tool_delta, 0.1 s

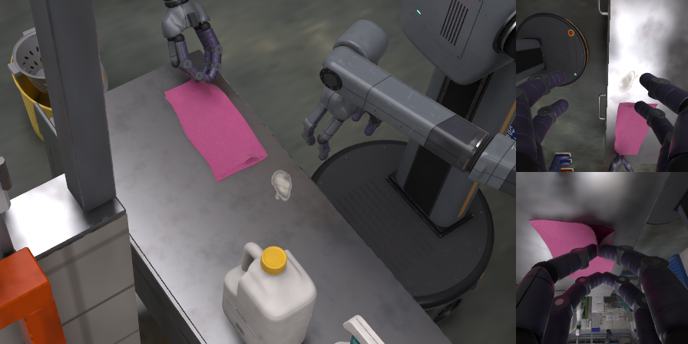R -18 1558 1354, 37 77 -52, 82 0 58, 0, tips 22 -12 177, 22 7 175, -22 6 176, -22 -6 176. L 272 1413 1082, 0 100 0, -83 0 -56, 99, tips 22 59 176, 22 -59 176, -22 -59 176, -22 59 176. Camera 2453, 6 82 57, 100 -7 0

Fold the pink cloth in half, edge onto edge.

R500500500500500500501t500528485i500465479m500465478r500535478 L500500500500500500501t500500500i500500500m500500500r500500500
